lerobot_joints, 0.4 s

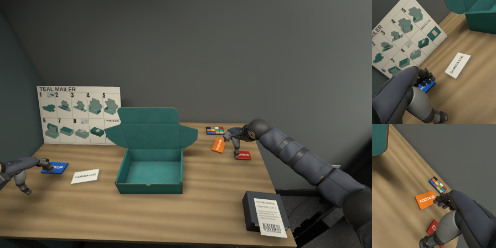R joints 53 34 -57 79 45 -59 24, 660 -189 949, -1 0 -100, 97 25 0, 87, tips 15 -4 125, 21 98 125, 4 98 125, -12 99 122, -27 96 106. L joints -7 69 5 82 87 -50 -28, 476 562 951, 0 -1 -100, -98 21 -1, 78, tips 15 0 124, 21 -93 125, 4 -93 125, -12 -94 122, -28 -95 107. Torso joints 800. Base. Camera 135 2 1521, 77 2 -64, 3 -100 0
{"right_j1.pos": 52.7, "right_j2.pos": 34.1, "right_j3.pos": -56.7, "right_j4.pos": 79.4, "right_j5.pos": 44.5, "right_j6.pos": -59.1, "right_j7.pos": 24.3, "right_grip.pos": 91, "right_thumb_x.pos": 15.1, "right_thumb_y.pos": -4.2, "right_thumb_z.pos": 124.6, "right_index_x.pos": 21.0, "right_index_y.pos": 97.6, "right_index_z.pos": 125.2, "right_middle_x.pos": 3.6, "right_middle_y.pos": 98.0, "right_middle_z.pos": 125.3, "right_ring_x.pos": -12.3, "right_ring_y.pos": 98.7, "right_ring_z.pos": 121.8, "right_little_x.pos": -27.1, "right_little_y.pos": 96.5, "right_little_z.pos": 106.3, "left_j1.pos": -7.4, "left_j2.pos": 69.1, "left_j3.pos": 4.9, "left_j4.pos": 82.3, "left_j5.pos": 86.7, "left_j6.pos": -50.4, "left_j7.pos": -28.1, "left_grip.pos": 81, "left_thumb_x.pos": 15.2, "left_thumb_y.pos": -0.2, "left_thumb_z.pos": 124.3, "left_index_x.pos": 20.9, "left_index_y.pos": -93.3, "left_index_z.pos": 125.1, "left_middle_x.pos": 3.7, "left_middle_y.pos": -92.8, "left_middle_z.pos": 125.1, "left_ring_x.pos": -12.5, "left_ring_y.pos": -93.6, "left_ring_z.pos": 121.8, "left_little_x.pos": -27.8, "left_little_y.pos": -94.6, "left_little_z.pos": 107.2, "t1.pos": 799.6, "forward.pos": 0.0, "left.pos": 0.0, "turn_left.pos": 0.0}

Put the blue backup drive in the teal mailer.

{"right_j1.pos": 56.6, "right_j2.pos": 23.4, "right_j3.pos": -56.5, "right_j4.pos": 61.4, "right_j5.pos": 36.9, "right_j6.pos": -57.2, "right_j7.pos": 30.5, "right_grip.pos": 90, "right_thumb_x.pos": 15.3, "right_thumb_y.pos": -3.8, "right_thumb_z.pos": 124.6, "right_index_x.pos": 21.0, "right_index_y.pos": 97.8, "right_index_z.pos": 125.2, "right_middle_x.pos": 3.6, "right_middle_y.pos": 98.2, "right_middle_z.pos": 125.2, "right_ring_x.pos": -12.2, "right_ring_y.pos": 98.5, "right_ring_z.pos": 122.1, "right_little_x.pos": -27.4, "right_little_y.pos": 98.5, "right_little_z.pos": 105.9, "left_j1.pos": -11.6, "left_j2.pos": 69.2, "left_j3.pos": 7.6, "left_j4.pos": 79.9, "left_j5.pos": 82.8, "left_j6.pos": -46.6, "left_j7.pos": -20.4, "left_grip.pos": 81, "left_thumb_x.pos": 15.3, "left_thumb_y.pos": -0.3, "left_thumb_z.pos": 124.3, "left_index_x.pos": 20.9, "left_index_y.pos": -93.5, "left_index_z.pos": 125.1, "left_middle_x.pos": 3.8, "left_middle_y.pos": -93.0, "left_middle_z.pos": 125.1, "left_ring_x.pos": -12.4, "left_ring_y.pos": -93.7, "left_ring_z.pos": 121.7, "left_little_x.pos": -27.8, "left_little_y.pos": -94.9, "left_little_z.pos": 107.3, "t1.pos": 799.7, "forward.pos": 0.0, "left.pos": 0.0, "turn_left.pos": 0.0}
